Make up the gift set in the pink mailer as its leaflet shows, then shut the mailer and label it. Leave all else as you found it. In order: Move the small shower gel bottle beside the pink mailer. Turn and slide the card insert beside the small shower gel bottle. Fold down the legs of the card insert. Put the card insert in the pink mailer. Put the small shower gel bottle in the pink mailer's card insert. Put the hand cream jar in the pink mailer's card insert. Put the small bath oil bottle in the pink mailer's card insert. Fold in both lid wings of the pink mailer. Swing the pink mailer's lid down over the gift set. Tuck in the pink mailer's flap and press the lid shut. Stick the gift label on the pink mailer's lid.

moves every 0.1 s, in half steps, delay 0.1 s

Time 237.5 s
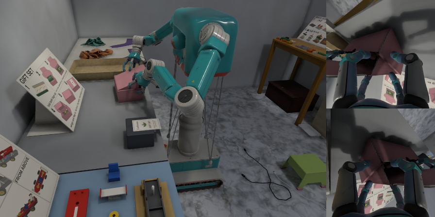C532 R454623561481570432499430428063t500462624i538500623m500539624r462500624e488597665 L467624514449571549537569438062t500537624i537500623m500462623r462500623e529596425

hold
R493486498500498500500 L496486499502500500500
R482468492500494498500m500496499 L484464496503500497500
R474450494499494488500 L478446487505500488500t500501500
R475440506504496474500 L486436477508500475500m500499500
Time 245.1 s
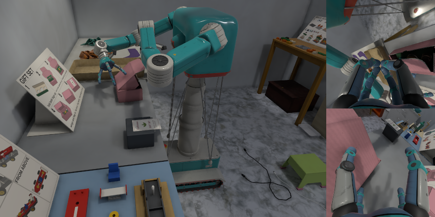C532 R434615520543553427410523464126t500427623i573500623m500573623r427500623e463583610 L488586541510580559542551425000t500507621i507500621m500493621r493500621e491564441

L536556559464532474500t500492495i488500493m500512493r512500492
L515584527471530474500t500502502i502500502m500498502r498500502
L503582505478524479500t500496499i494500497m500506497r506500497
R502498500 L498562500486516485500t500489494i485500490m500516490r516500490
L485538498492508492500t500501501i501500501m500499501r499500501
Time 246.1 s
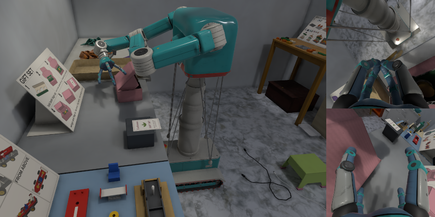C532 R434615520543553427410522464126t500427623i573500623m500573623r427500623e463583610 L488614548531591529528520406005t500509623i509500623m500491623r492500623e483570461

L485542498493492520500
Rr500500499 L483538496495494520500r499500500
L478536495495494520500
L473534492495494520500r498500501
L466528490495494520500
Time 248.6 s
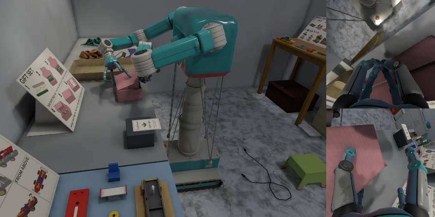C532 R441618522543558431420489441126t500425622i573500623m500573623r428500623e464586615 L478629545495598520528520406005t500509623i509500623m500491623r489500624e483571462

R510512508494488508500 L540468504r501500499
R510512508496488509500t500498499 L544454495r502500499
R508512506496490507500t500499500 L541442483
R506512507495492505500r500500501 L535432476
R506510507495492503500t500501500 L530426472
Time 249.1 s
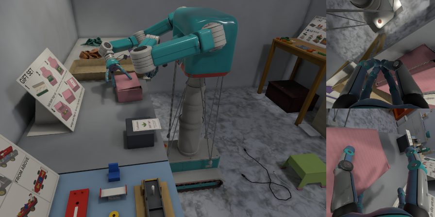C532 R443620524545558432426482435126t500425622i573500623m500573623r426500623e465588615 L488615542494598520528521406005t500509623i509500623m500491623r490500623e483565459

R505510505499494504500t500501500r501500501 L524428473r501500500
R503514497510498508500r502500501 L514438482
R504518491521502509500 L505456495
R502514493516502506500t500502501r502500500 L502476500
Rt500503502
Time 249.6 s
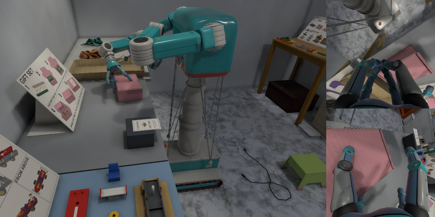C532 R443623523544566439427486433126t500424621i573500623m500573623r428500624e464586613 L491604538495598520528520406005t500509623i509500623m500491623r491500623e482557456

Rt500504502
Rt500505502
Rt500506502
R499494502 L496488493501502504500t500507500i508500500m500493500r493500500
R492478508t500507503 L489470474500506508500t500516500i516500500m500484500r484500500
R488458518 L481448451497512513500t500517500i518500500m500482500r482500500
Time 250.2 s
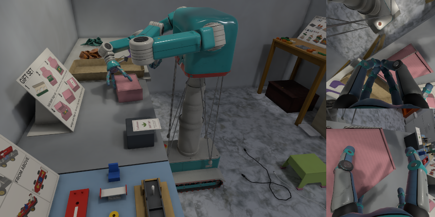C532 R443623523544566439428486432126t500428623i573500623m500573623r428500623e464585613 L490603537493598520527521406012t500513623i512500623m500488623r488500623e483555454

R490442527t500499500r499500500 L477432434495516520500
R495436538500500502500t500497499e486472543 L474422422495518522500
R503436551503498505500 L471420419495520522500
R510444570507494513500 L469420419496520524500
R518456586512490522500 L471422421494520524500
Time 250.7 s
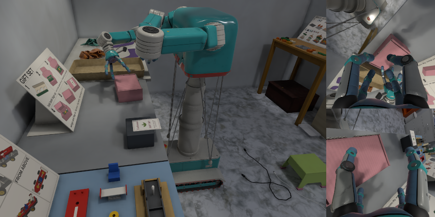C532 R441607536541570441429484431126t500428624i573500623m500573623r427500623e461578626 L481582516476595519506521402042t500528623i528500623m500472623r472500623e495541434

R523468599516486531500 L471420421494520524500
R526474603519486532500 L471420421496520524500
R527476605521486532500 L471420419496520524500
R526476603521484532500 L471420419494520524500
R526474603519484534500 L471420419494520524500
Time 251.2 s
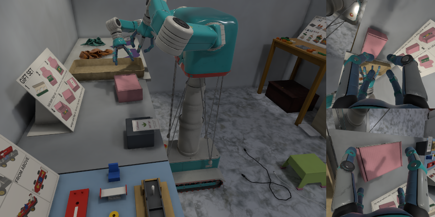C532 R446601561525587457443477421126t500428624i573500623m500573623r427500623e463570650 L474563496461590520485516402042t500528623i528500623m500472623r472500623e518533417

R528474602519484534500 L469418419494522524500
R528476602519486532500 L469418419494520524500
R525478599518486530500 L469420421496520524500
R522480587517488527500 L469422419496520524500
R519482565514490521500 L470424417494520524500
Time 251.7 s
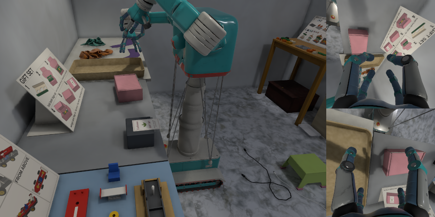C532 R452596588501597474462476411126t500428624i573500623m500573623r427500623e474559671 L465542475447581526465506407042t500528623i528500623m500472623r472500623e537530410

R513488544509494512500 L473456426492520527500
R505492521 L481524451487520530500
L491584473483516531500
R502496500500500500500 L499608490485514529500
L504614499487512528500
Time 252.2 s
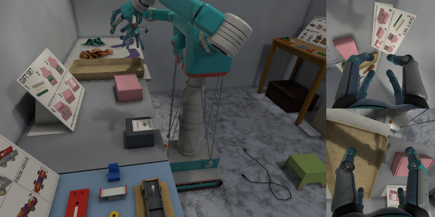C532 R454595596494598479467478408126t500428624i573500623m500573623r427500623e478556676 L459549460431567528450484415042t500528623i528500623m500472623r472500623e556529408

R500498500 L504616501486512526500
L504610501486512524500
L502600501487512522500
L503594503489512521500
L502590501489510521500e490566486
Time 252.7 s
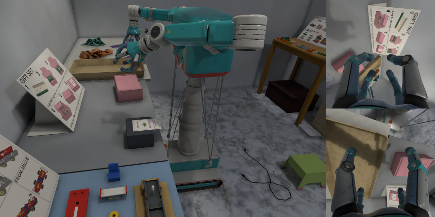C532 R454595596494598479467478408126t500428624i573500623m500573623r427500623e478556676 L459579461421554529447462424042t500528623i528500623m500472623r472500623e561532407

Re500492500 L502590500489510521500e496594485
L501594498489510521500
L501600498488510524500
L502596500487510522500
L502578500490508517500
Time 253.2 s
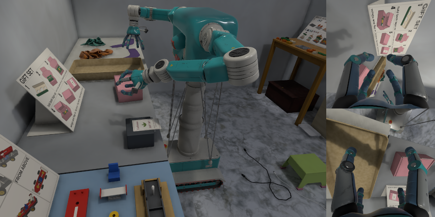C532 R454595596494598479467478408126t500428624i573500623m500573623r427500623e478555676 L459602461415541532449446433042t500528623i528500623m500472623r472500623e563562405

L502550500493504512500
L502520500
hold
hold
B498500504
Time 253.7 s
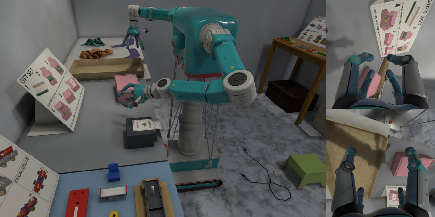C532 R454595596494598479467478408126t500428624i573500623m500573623r427500623e478555676 L459612461413537532451440436042t500528623i528500623m500472623r472500623e566571407

B489500515
B477499532
R508492500 L511494501 B466499547
R506494499 L508496500 B458500559
B453501570
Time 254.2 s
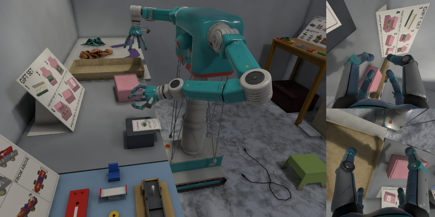C532 R462594590496598478475478406126t500428624i573500623m500573623r427500623e478555671 L479611456410537525457440432042t500528623i528500623m500472623r472500623e594571413

L501498498 B451501578
R502498500 B453502579
B459503575
R498498499 B469504569
L496498499 B481504555
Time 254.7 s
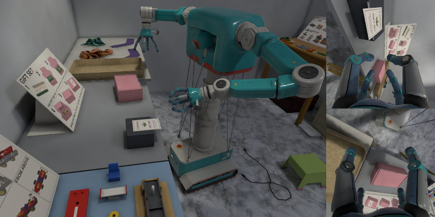C532 R479595579500598478493478403126t500428624i573500623m500573623r427500623e479556660 L522611450407537507470440426042t500528623i528500623m500472623r472500623e641571429

hold
R496500501
L496498501
R503496505 L499496504
hold
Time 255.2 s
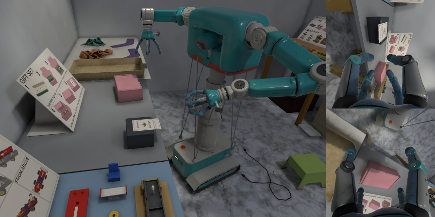C532 R481595572501598478500478402126t500428624i573500623m500573623r427500623e476555655 L533611447407537500476440424042t500528623i528500623m500472623r472500623e651571433

hold
hold
hold
hold
R480500485503508497500t500506500i493500500m500493500r507500500 L484500487 B500500500
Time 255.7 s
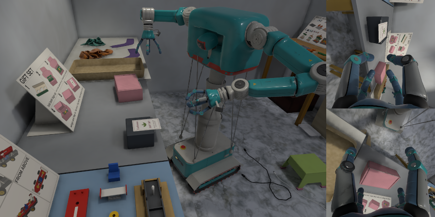C532 R481595572501598478500478402126t500428624i573500623m500573623r427500623e476555655 L533612447407537500476440424042t500528623i528500623m500472623r472500623e651571433

R454506464506516492500t500512500i488500500m500487500r512500500 L464504474
R433510447508524490500i488500500m500488500r511500500 L449506463
R418510436512530489500t500508499i489500499m500489499r510500499 L443506461
R412512432512532489500t500506500i489500500m500488500r511500500 L452504465
R414510431511532487500t500505500i488500500m500488500r511500500 L466502474
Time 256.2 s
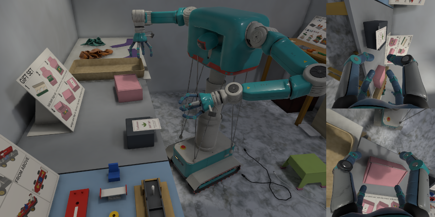C532 R466598560506599485480486403102t500441623i557500623m500557623r442500623e470559636 L522614439407537500476440423042t500528623i528500623m500472623r472500623e639572429

R415510435511532487500t500505500i488500500m500487500r512500500 L484498487
R418508438510530489500t500507500i488500500m500488500r511500500 L495496497
R433508449508524492500t500508500i488500500m500488500r511500500
R453504462507518494500t500509500i488500500m500488500r512500500
R477500481t500509500i488500500m500488500r512500500
